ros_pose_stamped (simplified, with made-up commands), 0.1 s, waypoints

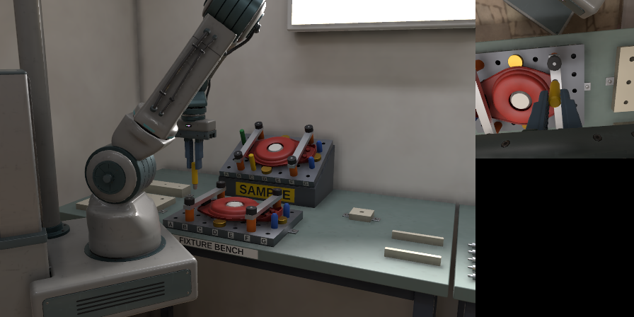R 300 219 172, 1 1 -100, -62 79 0, 15. Base. Camera -140 -925 455, 44 87 -22, 90 -45 0
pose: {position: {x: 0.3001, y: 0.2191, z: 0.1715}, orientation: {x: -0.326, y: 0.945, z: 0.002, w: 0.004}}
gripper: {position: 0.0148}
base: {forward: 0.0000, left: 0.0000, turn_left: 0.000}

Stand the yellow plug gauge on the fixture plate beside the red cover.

pose: {position: {x: 0.3061, y: 0.1729, z: 0.1315}, orientation: {x: -0.326, y: 0.945, z: -0.001, w: 0.000}}
gripper: {position: 0.0001}
base: {forward: -0.0003, left: 0.0001, turn_left: -0.001}
